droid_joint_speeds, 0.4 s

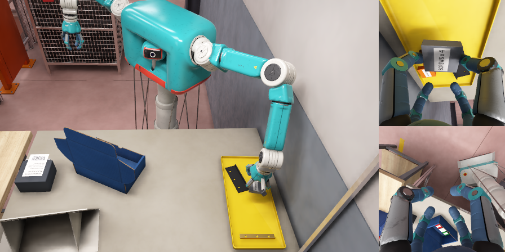R joints 53 103 -39 141 103 -83 -63, 296 -355 328, 13 0 -99, -49 87 -7, 39, tips 0 -26 123, 27 0 123, 0 26 123, -26 0 123. L joints 44 109 -104 87 -50 52 -42, 134 672 109, -21 -18 -96, 98 -11 -19, 58, tips 0 40 123, 42 0 123, 0 -31 121, -30 0 121. Torso joints 597. Base. Camera 858 901 1061, -55 -46 -70, -69 72 7

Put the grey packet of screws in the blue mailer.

[0.00, 0.01, 0.00, 0.00, 0.00, 0.01, 0.00, 0.69, 0.000, 0.000, 0.000, 0.000, 0.000, 0.000, 0.000, 0.000, 0.000, 0.000, 0.000, 0.000, 0.15, 0.05, 0.28, 0.58, -0.39, 0.01, 1.22, 0.57, 0.000, 0.008, 0.004, 0.013, 0.003, 0.002, 0.000, -0.013, 0.005, -0.013, 0.000, 0.005, 0.000, 0.000, 0.000, 0.000]
